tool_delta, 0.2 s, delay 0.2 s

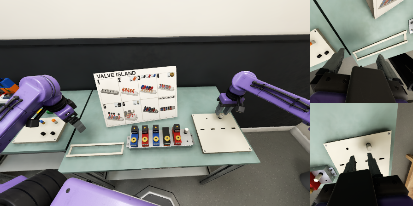R 359 512 386, -1 100 0, 100 1 4, 35. L -359 458 282, 0 100 0, 84 0 -54, 92. Base. Head 14 49. Camera 606, 0 75 66, 100 0 0

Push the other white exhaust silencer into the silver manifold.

R512527531499500500500 L500500500500500500500
